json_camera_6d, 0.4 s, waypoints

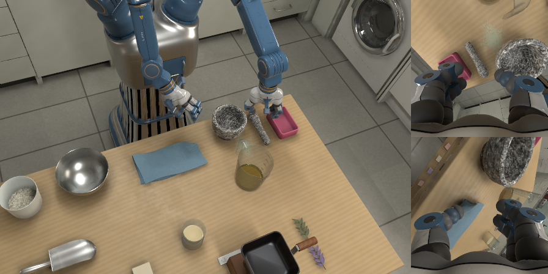R -65 -82 1361, 49 67 56, 78 -5 -62, 48, tips 0 -36 116, 15 34 117, -15 34 117. L 198 -92 1332, -1 57 82, -100 -4 1, 46, tips 0 35 116, 15 -33 117, -15 -33 117. Camera 1238, 9 -53 -84
{"right": {"position": [-0.065, -0.082, 1.361], "rotation": [0.390, -0.738, 0.551, 0.780, -0.053, -0.623], "gripper": 0.048, "thumb": [0.000, -0.036, 0.116], "index": [0.015, 0.034, 0.117], "middle": [-0.015, 0.034, 0.117]}, "left": {"position": [0.198, -0.092, 1.332], "rotation": [-0.037, 0.819, -0.573, -0.999, -0.038, 0.010], "gripper": 0.046, "thumb": [0.000, 0.035, 0.116], "index": [0.015, -0.033, 0.117], "middle": [-0.015, -0.033, 0.117]}}

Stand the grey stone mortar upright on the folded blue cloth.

{"right": {"position": [0.011, -0.093, 1.392], "rotation": [0.116, -0.838, 0.534, 0.761, -0.270, -0.589], "gripper": 0.048, "thumb": [0.000, -0.036, 0.116], "index": [0.015, 0.035, 0.117], "middle": [-0.015, 0.034, 0.117]}, "left": {"position": [0.247, -0.048, 1.401], "rotation": [0.393, 0.836, -0.383, -0.917, 0.390, -0.091], "gripper": 0.046, "thumb": [0.000, 0.035, 0.116], "index": [0.015, -0.033, 0.117], "middle": [-0.015, -0.033, 0.117]}}
